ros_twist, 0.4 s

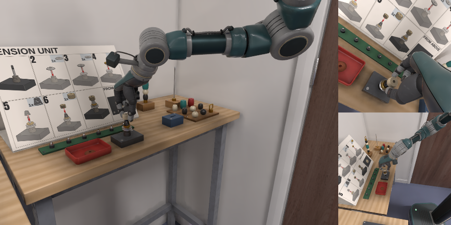R 487 -196 934, 0 0 -100, 98 -19 0, 13, tips 15 27 125, 15 66 125, 7 44 70, -10 42 63, -22 40 57. Base. Camera 26 254 1154, 54 -78 -31, -82 -57 2

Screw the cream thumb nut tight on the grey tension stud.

twist: {linear: {x: 0.000, y: 0.000, z: 0.000}, angular: {x: 0.00, y: 0.00, z: 0.00}}
gripper: {position: 0.002}
thumb: {thumb_x: -0.036, thumb_y: 0.023, thumb_z: -0.002}
index: {index_x: 0.033, index_y: -0.022, index_z: -0.003}
middle: {middle_x: 0.000, middle_y: 0.000, middle_z: 0.000}
ring: {ring_x: 0.000, ring_y: 0.000, ring_z: 0.000}
little: {little_x: 0.000, little_y: 0.000, little_z: 0.000}
cmd_vel: {linear: {x: 0.000, y: 0.000}, angular: {z: 0.000}}
